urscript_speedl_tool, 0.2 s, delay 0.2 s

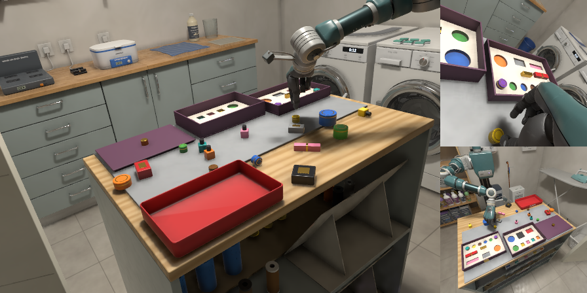R 195 377 1005, 0 100 1, 1 -1 100, 16, tips 15 25 125, 15 68 126, 6 44 74, -10 41 66, -22 39 59. Base. Camera 449, -5 45 89, 99 10 0

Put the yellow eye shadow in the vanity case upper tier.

speedl(in_tool([0.000, -0.001, 0.013, 0.00, 0.00, 0.00]), a=5)
rq_move(210)
set_thumb([0.000, 0.000, 0.000])
set_index([0.000, 0.000, 0.000])
set_middle([0.000, 0.000, 0.000])
set_ring([0.000, 0.000, 0.000])
set_little([0.000, 0.000, 0.000])
set_base([0.000, 0.000, 0.00])
